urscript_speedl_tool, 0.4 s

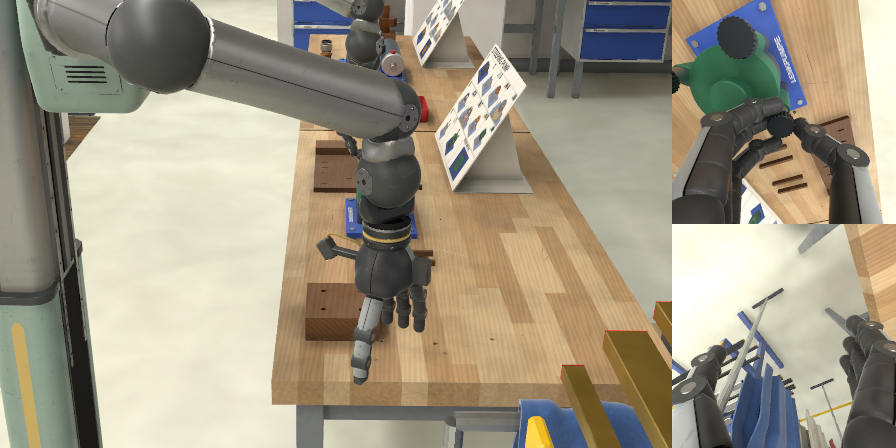R 69 614 995, 1 100 2, 44 -3 90, 122, tips 0 -71 144, 23 69 147, 0 69 147, -23 69 147. L 64 657 1857, 0 100 0, -89 0 45, 21, tips 0 17 144, 23 -9 143, 0 -22 147, -23 -8 143. Base. Camera 806, 1 41 91, 100 -1 0

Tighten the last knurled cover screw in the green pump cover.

speedl(in_tool([0.000, 0.000, 0.000, 0.00, 0.00, 0.00]), a=5) # right
rq_move(7) # right
set_thumb([0.000, 0.000, 0.000]) # right
set_index([0.000, 0.000, 0.000]) # right
set_middle([0.000, 0.000, 0.000]) # right
set_ring([0.000, 0.000, 0.000]) # right
speedl(in_tool([-0.002, -0.001, 0.000, 0.01, 0.01, 2.10]), a=5) # left
rq_move(241) # left
set_thumb([0.000, 0.011, 0.005]) # left
set_index([0.000, -0.008, 0.002]) # left
set_middle([0.000, -0.003, 0.000]) # left
set_ring([0.000, -0.007, 0.002]) # left
set_base([0.000, 0.000, 0.000])
